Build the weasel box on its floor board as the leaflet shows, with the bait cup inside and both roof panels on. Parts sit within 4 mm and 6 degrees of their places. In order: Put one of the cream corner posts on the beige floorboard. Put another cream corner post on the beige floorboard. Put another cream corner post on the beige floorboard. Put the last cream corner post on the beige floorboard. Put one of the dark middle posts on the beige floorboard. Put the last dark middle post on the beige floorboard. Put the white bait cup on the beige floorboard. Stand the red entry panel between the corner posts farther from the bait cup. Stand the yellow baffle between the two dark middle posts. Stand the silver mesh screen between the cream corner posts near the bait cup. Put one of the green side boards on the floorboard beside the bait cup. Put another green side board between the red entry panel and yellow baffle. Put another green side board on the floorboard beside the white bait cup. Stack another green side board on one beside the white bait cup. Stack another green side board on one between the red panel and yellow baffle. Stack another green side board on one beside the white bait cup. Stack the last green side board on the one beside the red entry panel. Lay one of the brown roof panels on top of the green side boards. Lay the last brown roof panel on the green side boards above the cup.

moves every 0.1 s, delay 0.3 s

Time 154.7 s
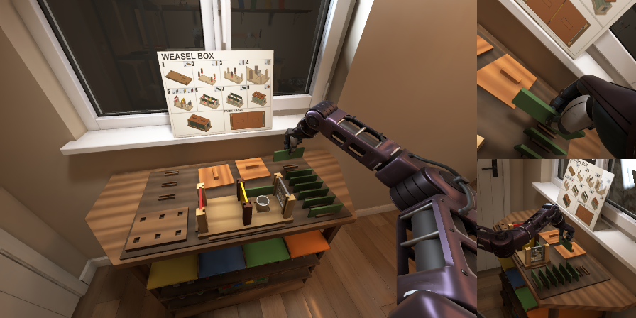C535 R548580378499600502481498598003t512530604i520546606m505547605r491534550l482534545e589554301 E488536

R458498459
R456498458e494463502
R457497459499501500500e490433498
R459496460e484436499
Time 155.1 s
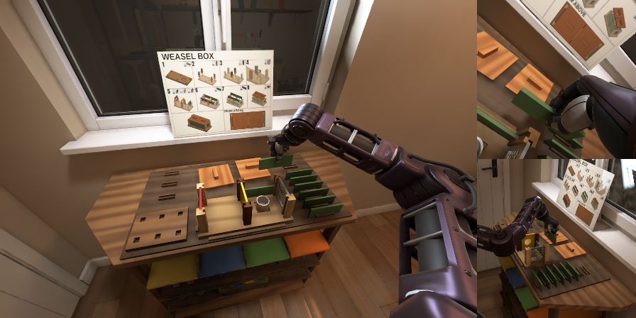C535 R532578363499600502483498598003t512530604i520546606m505547605r491534550l482534545e590552301 E488536

R459496460e476452503
R458497461e469460505
R458497462e462457503
R457497462500501500500e456454500
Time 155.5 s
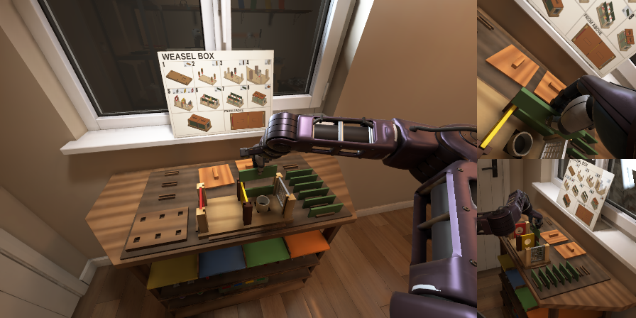C535 R516577347499600502484498599003t512530604i520546606m505547605r491534550l482534545e585533301 E488536

R461500465e455460498
R470506472e462474499
R481510482e475490502
R491510492e488500504
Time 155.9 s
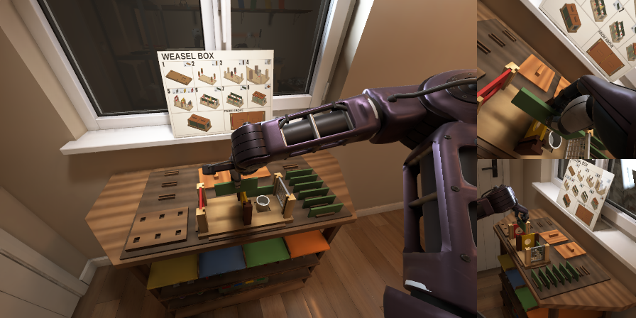C535 R499576332499600502484498599003t512530604i520546606m505547605r491534550l482534545e570516303 E488536

R497506498
hold
hold
hold
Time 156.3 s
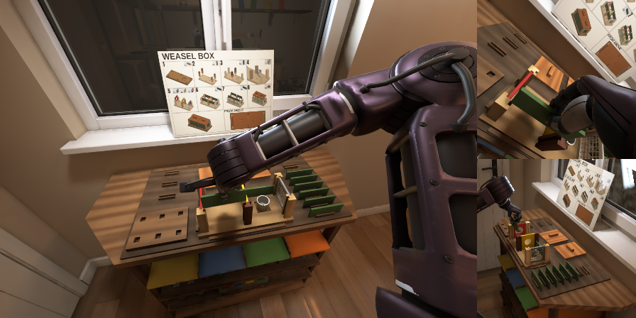C535 R493579326499600502485498599003t512530604i520546606m505547605r491534550l482534545e559509303 E488536

R499506500500500502500
R500511500500500504500
R500510500
R500506500
R499504499
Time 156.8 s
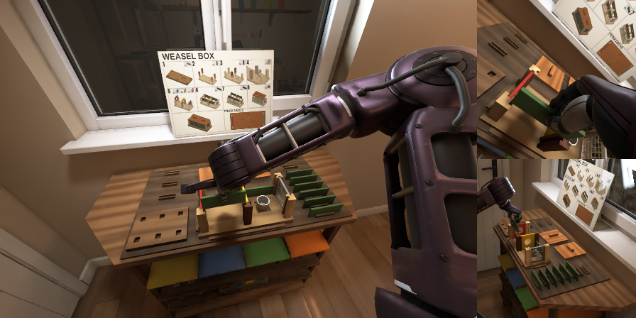C535 R493581326497600502485498599003t512530604i520546606m505547605r491534550l482534545e559510304 E488536

R499504499t500506498r500501500
hold
hold
hold
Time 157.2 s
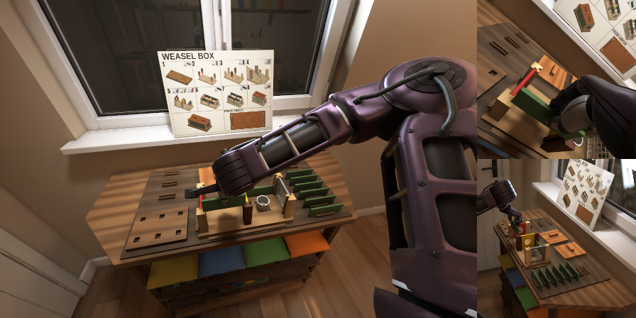C535 R493584326495600501484498599003t512530604i520546606m505547605r491534550l482534545e560513305 E488536

R499509499
R498519499
R498528499
R498531500e489515511
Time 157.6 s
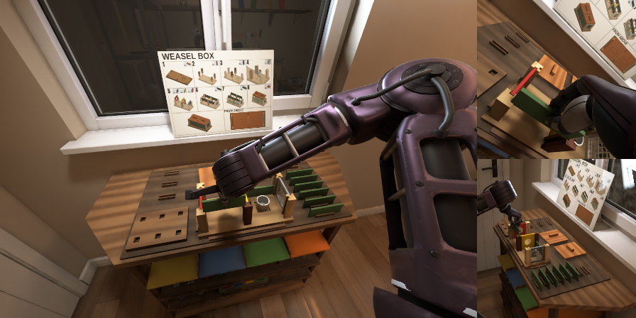C535 R493584326495600502485498599003t512530604i520545606m505547605r491535550l482534545e559513305 E488536

R499532500501500499500e489518512
R499531500e492520512
R500527499e493520509
R500521499t500505499i500497499
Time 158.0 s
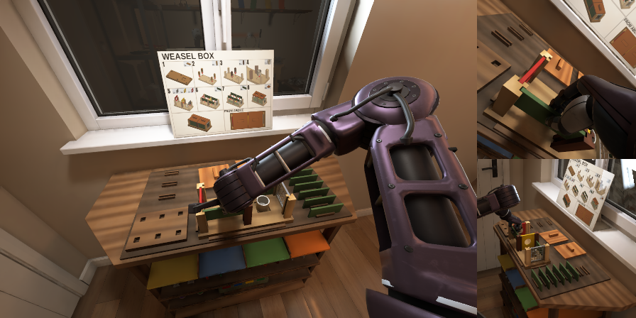C535 R492596326495600501484498599003t512530604i520545606m505547605r491535550l482534545e556519309 E488536

R500511499t500502500i500499500m500499500
Rt500499500i500501500m500501500
Rt500497500i500503500m500504500
Rt500495500i500505500m500506500
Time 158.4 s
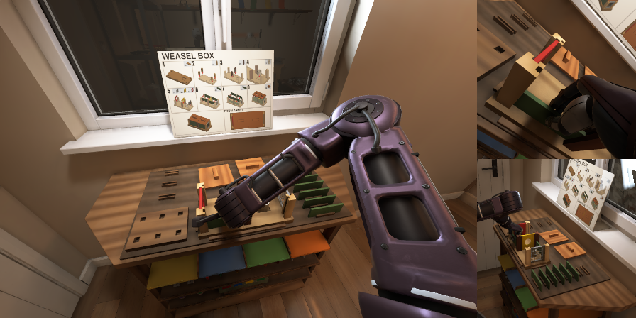C535 R493606326496600502485497599004t512530605i520545606m505546605r491535550l482534545e553526313 E488536

R499499500t501495500i500508500m500506500r500500502l500500501
Rt501498500l500499502
Ri500503500l501498503
R500493499r500500502l501499502
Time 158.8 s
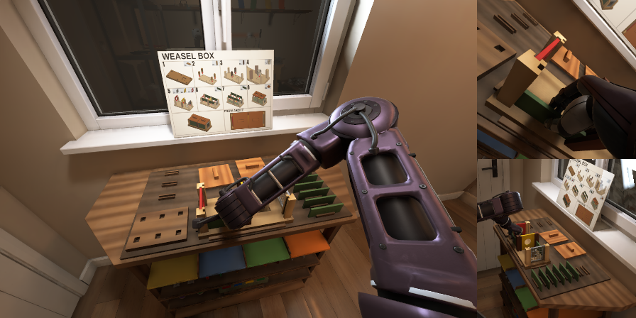C535 R493606326496600502485497599012t512526605i520549606m505551605r491535550l482534545e553527313 E488536

R499482498
R501469500t500498500i500503500m500503500r500500502l500500501
R506460505l500500501e517472484
R517459513t500498500
